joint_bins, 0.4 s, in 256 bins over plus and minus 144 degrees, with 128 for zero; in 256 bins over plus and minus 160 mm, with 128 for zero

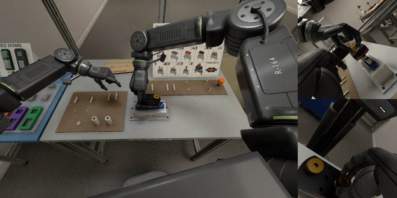R joints 108 23 -120 88 147 -80 -112, 431 -63 141, -2 1 -100, -93 37 2, 18, tips 13 24 104, 21 55 105, 6 55 106, -8 34 49, -17 32 45. L joints 78 34 -85 71 144 -74 -87, 518 61 133, -15 -40 -90, 32 84 -43, 46, tips 12 1 103, 13 -79 103, 5 -36 62, -8 -33 55, -18 -32 50. Torso joints 740. Base. Head -13 53. Camera 127 -16 535, 58 -14 -80, -23 -97 0

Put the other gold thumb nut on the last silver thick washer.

129 130 127 130 130 134 134 12 128 128 128 128 128 128 128 128 128 128 128 128 128 128 128 128 128 128 128 128 128 128 144 128 128 128 128 128 128 128 128 128 128 128 128 128 128 128 128 128 128 128 128 128
